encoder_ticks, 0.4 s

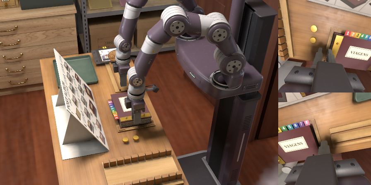R joints -9 27 34 101 0 18 15, 399 -134 934, 0 0 -100, -10 -99 0, 0. L joints -11 28 36 94 0 23 8, 420 119 936, -1 0 -100, -4 -100 0, 19. Torso joints 794. Base. Camera 842 1343 2129, -26 -73 -63, -95 32 2
1944,2353,2439,3200,2054,2248,2213,0,1924,2364,2457,3115,2052,2309,2142,19,794,0,0,2048

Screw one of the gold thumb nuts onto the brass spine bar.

2078,2341,2449,3218,2050,2232,2264,15,1991,2441,2415,3020,2049,2368,2070,38,794,0,0,2048
